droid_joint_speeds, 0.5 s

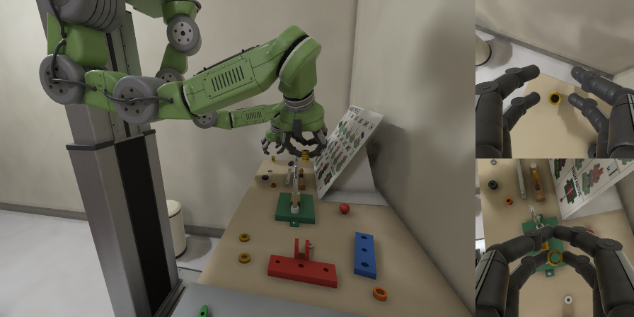R joints -3 -22 83 47 77 -118 60, 511 -22 199, 11 60 -79, 99 -16 1, 0, tips 18 -7 144, 18 5 143, -18 15 146, -18 -14 147. L joints 22 -25 55 66 103 115 -43, 348 475 63, -23 57 -79, 93 37 0, 35, tips 19 26 147, 18 -25 147, -18 -26 147, -18 25 147. Torso joints 740. Base. Camera 513 -601 345, -30 91 -28, 95 29 -6

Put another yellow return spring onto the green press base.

[0.01, -0.13, -0.05, 0.21, 0.03, -0.04, 0.03, 1.00, 0.000, 0.000, 0.000, 0.000, 0.000, 0.000, 0.000, 0.000, 0.000, 0.000, 0.000, 0.000, 0.00, -0.03, 0.06, -0.05, 0.01, -0.02, 0.02, 0.72, 0.000, 0.000, 0.000, 0.000, 0.000, 0.000, 0.000, 0.000, 0.000, 0.000, 0.000, 0.000, -0.002, 0.000, 0.000, 0.000]
